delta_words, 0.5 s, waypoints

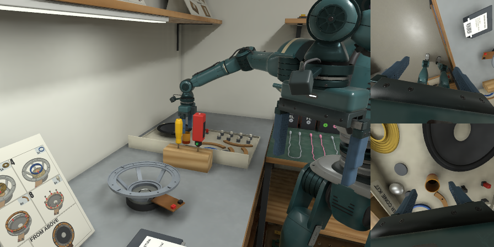R 15 444 1324, 0 100 0, 37 0 93, 80. L 201 188 412, 0 100 0, -55 0 83, 110. Base. Camera 524, 1 30 95, 100 -2 0

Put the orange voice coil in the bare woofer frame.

R down 29 B500500500
